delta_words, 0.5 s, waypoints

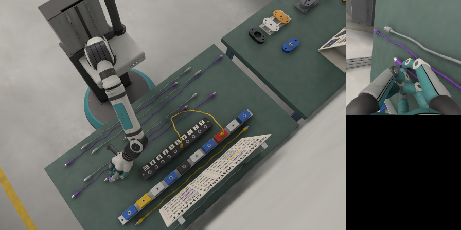R -308 1298 166, -58 67 -46, 79 60 -12, 20, tips 0 22 111, 8 -4 145, -16 -17 84, -6 7 144, -23 -8 146. Base. Camera 1311, -1 94 34, 100 1 0

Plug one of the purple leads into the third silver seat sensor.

R down 1 away 1 tipaway 0 close 1t500506489i496506496m503500509r507497497l500500500 B500500500
